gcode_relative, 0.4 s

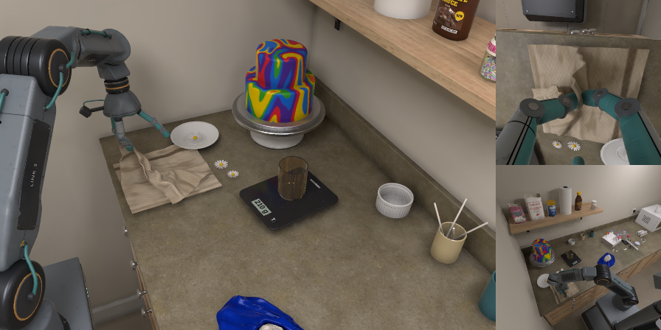R 369 422 118, 0 -25 -97, 47 86 -22, 62, tips 0 -5 145, 10 6 147, -87 50 137. Camera 253 -604 844, 32 71 -62, 92 -40 1

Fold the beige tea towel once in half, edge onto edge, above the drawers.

G91 G1 X-9.0 Y40.3 Z-46.2 A-3.5 B0.1 C-0.1 S46.7
